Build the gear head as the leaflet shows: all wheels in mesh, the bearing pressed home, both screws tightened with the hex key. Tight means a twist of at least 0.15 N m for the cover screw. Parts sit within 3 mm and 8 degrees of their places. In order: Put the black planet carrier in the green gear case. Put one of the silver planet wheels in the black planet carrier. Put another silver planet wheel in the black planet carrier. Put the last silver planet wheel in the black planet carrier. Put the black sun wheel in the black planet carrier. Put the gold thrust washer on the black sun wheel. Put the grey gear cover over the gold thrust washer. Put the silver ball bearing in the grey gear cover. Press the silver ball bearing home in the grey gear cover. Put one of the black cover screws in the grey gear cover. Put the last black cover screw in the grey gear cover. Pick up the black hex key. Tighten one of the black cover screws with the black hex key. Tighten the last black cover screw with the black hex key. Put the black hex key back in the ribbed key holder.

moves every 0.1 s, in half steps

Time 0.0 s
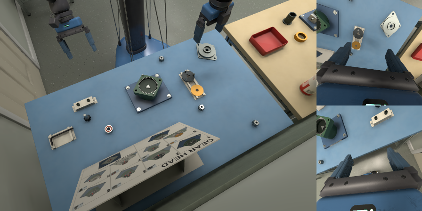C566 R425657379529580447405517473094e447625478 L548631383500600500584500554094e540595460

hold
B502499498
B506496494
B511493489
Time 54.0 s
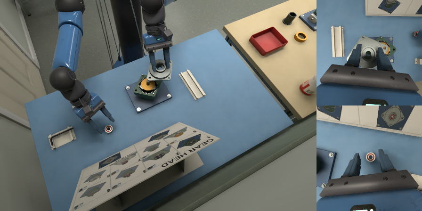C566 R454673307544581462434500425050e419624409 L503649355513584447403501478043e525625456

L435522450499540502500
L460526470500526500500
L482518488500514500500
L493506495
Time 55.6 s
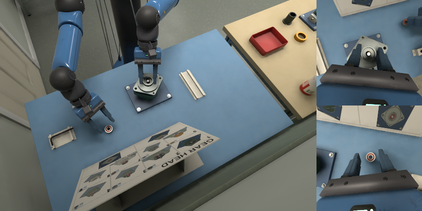C566 R454673307544581462434500425050e419624409 L493659347500584445400500499043e523625452

hold
L501508503
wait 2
L501506503
L501504506
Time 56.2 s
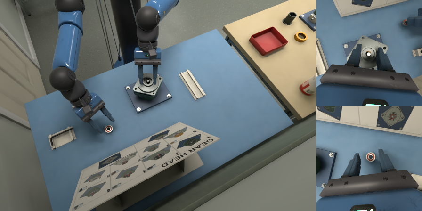C566 R454673307544581462434500425050e419624409 L493659347500583445400500499043e523625452

L501504506503498499500
L499502502502496501500
L498498499500498500500
L497498498500502500500
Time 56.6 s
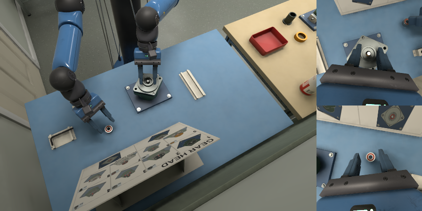C566 R454673307544581462434500425050e419624409 L492660348501584446400500498043e523625452

L499498497500506500500
L501496496499506502500
L502496497
L506498499498502499500
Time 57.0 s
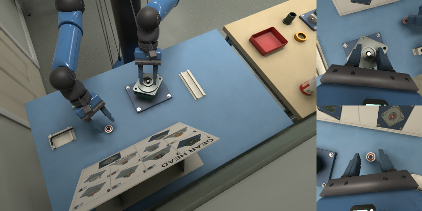C566 R454672307544581462434500425050e419624409 L493660347499584446400499501043e523625452

L504500501498498499500
L502500504498494499500
L499500504500492500500
L498500503
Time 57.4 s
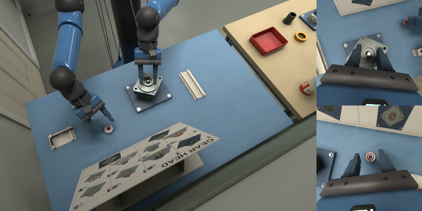C566 R453673307544581462434500425050e419624409 L492660348500584445400499498043e523625452

L497498501501502498500
L497498498501506498500
L498500499500504500500
L503502499499500502500
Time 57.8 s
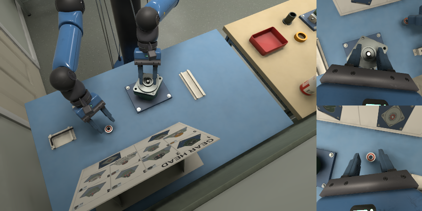C566 R454672307544581462434500425050e419624409 L492660347500584446400500500043e523625451

hold
hold
hold
hold
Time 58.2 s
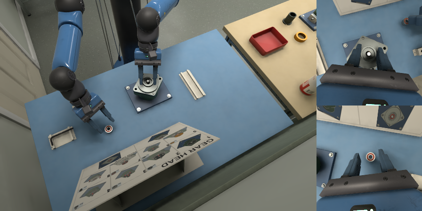C566 R453673307544581462434500425050e419624409 L492660347500584446400499500043e523625452

R506522495 L502504501
R510542492 L502508501
R509542494
R504530498
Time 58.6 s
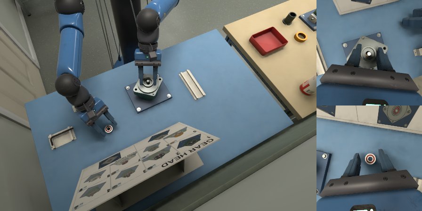C566 R455680305544581462434500425050e420623407 L493661347500584446400499500043e523625452

R501516498
R500504500
hold
R499500502500500500460 L500500500500500500510
R500500500500500500460 L500500500501500498505
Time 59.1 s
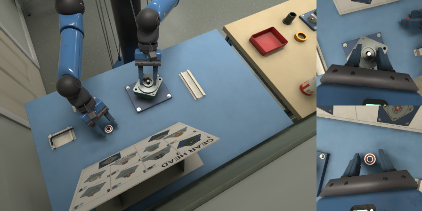C566 R455682305544581462434500425050e420623407 L493661347499584446400499500043e523625452

R500500500500500500460
hold
R500498500500500500464
hold
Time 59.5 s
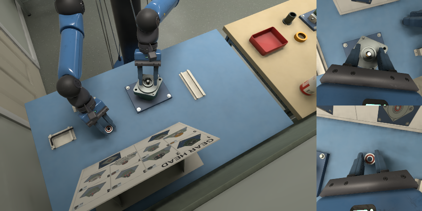C566 R455682305544581462434500425030e420623407 L493661347500584446400500500048e523625452

hold
hold
L500500500
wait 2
R502476504 L502476501
R507452507 L505456503500498500500
R518438520500496500500 L530462513500490500500
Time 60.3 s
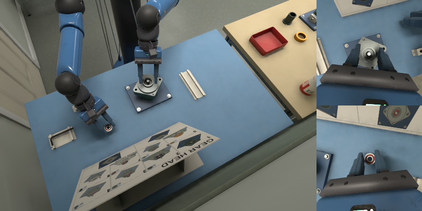C566 R456676306544581462434500425030e420624408 L493657348500584446400500499048e523625451

R529430532500492500500 L561478525500480500500
R537424542500490500500 L583490535500472500500
R543424547500490500500 L594494540500468500500
R550434554501490498500 L595498541500466500500
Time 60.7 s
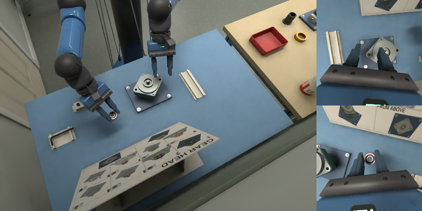C566 R463660314546581464439499421030e420624413 L510654354510584447402499480048e525625460

R555446562501488498500 L595498541500466500500
R559464567500488500500 L595498541501466498500
R563476570500488500500 L595498541501466498500
R566488574501488498500 L595498541501466498500
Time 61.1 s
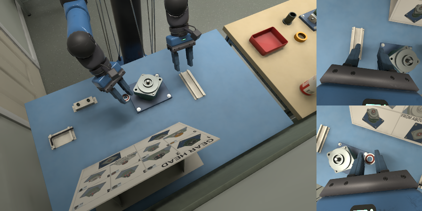C566 R476652329549581468446499416030e420625419 L531653363523585452410499456048e524624469

R567496575501490498500 L597496542499466497500
R566500574500490500500 L597498542499466497500
R562500569500490500500 L594498543500466500500
R547506552501492498500 L594498543500466500500
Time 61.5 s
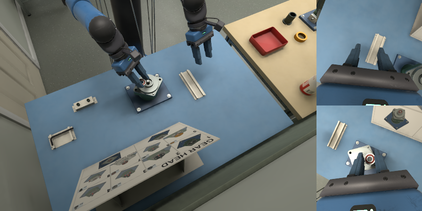C566 R491651344551581472452499412030e418625425 L552653373534585459424499435048e519622473

R531514533 L595498541501466498500
R513512516 L595498541501466498500
R504504505500498500500 L591496541501468498500
R500498500 L580496535501472498500
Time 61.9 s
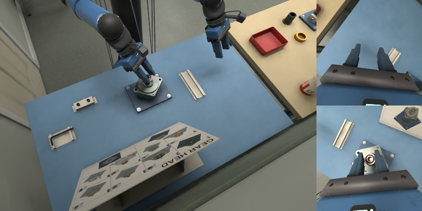C566 R495653349552581473454500411030e417625426 L572652382543585469443499418048e513623469

L563498529501478498500
L536500515501486498500
hold
hold
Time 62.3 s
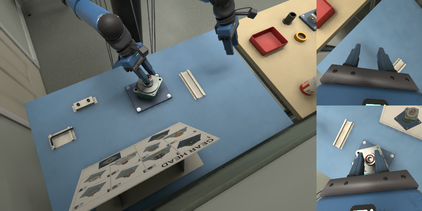C566 R495653349552581473455500411030e417625426 L581652386546585474452500412048e513624466

hold
R497502501498500496500
R496506502496500492500
R496508502495500489500
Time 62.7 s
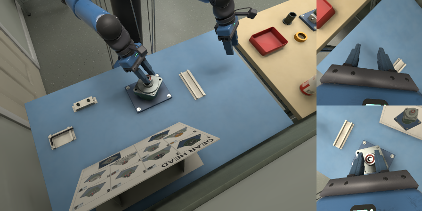C566 R494654349554579472455500411030e416625428 L581652386547585475452500412048e513624466

R497510501495500489500
R500510500
R503510499
R503510499
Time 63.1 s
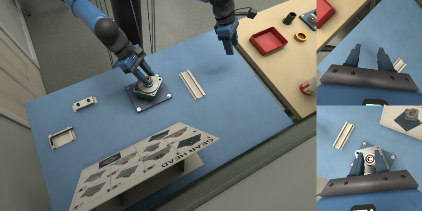C566 R494656349558576471455500411030e414625430 L581652386547585475452500412048e513624466

R500506500
R499504502
R496502502
hold
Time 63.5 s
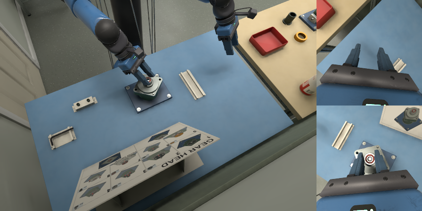C566 R494657349558576470455500411030e414625431 L581652386547585475452500412048e513624466

R496500502
R497500501504500505500
R500502500505500511500
R501502498505500511500
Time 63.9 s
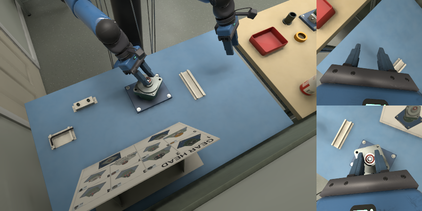C566 R494658349555579472455500411030e415625429 L581652386547585475452500412048e513624466

R503502499504500508500 L499498502
hold
R500500500
hold
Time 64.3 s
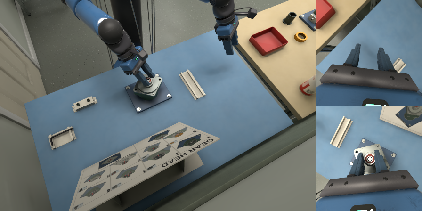C566 R494658349552581474455500411030e416625427 L581652386547585475452500412048e513624466

R500500500
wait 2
R500504500
R500508500500500500510
R500506500500500500506
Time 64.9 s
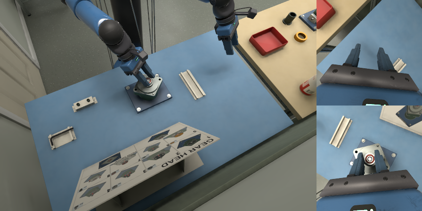C566 R494659349552581474455500411030e416625427 L581652386547585475452500412048e513624466

hold
hold
R500498500501500503500
R502492501505500513500
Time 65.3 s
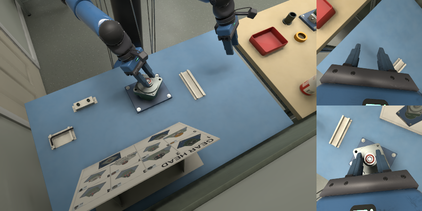C566 R494659349551582474455500411036e416625427 L581652386547585475452500412048e513624466

R502488501514500526500
R501494498520500538500
R498502499523500547500
R499502502523500545500
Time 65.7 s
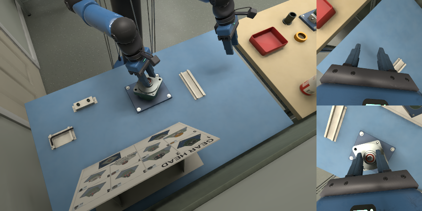C566 R494658349528595486454500411036e427624415 L581652386547585475452500412048e513624466

R499498502518500534481
R497498501509500518500
hold
hold
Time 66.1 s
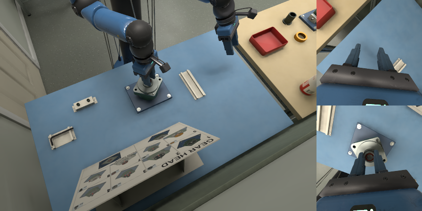C566 R494658349512599494454500411019e434622409 L581652386547585475452500412048e513624466

R499500502
hold
hold
R500504500
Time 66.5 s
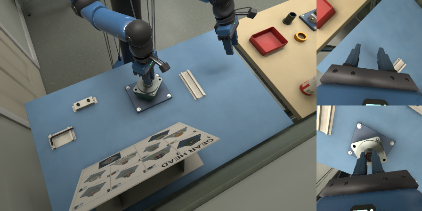C566 R494658349512599494454500411017e434622409 L581652386547585475452500412048e513624466

R500510500
R500514500
R500516500
R500520500
